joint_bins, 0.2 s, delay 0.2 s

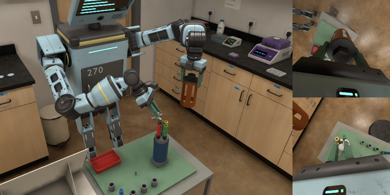R joints 74 11 -58 95 -133 84 29, 529 46 328, 48 39 -79, 63 -78 0, 19. L joints 123 29 -106 67 -68 97 144, 542 228 445, 0 1 -100, 96 29 0, 75. Torso joints 518. Base. Camera 1243 -558 978, -68 51 -52, 58 81 3

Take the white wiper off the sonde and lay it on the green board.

125 136 130 140 130 131 130 19 128 128 128 128 128 128 128 143 128 128 128 128
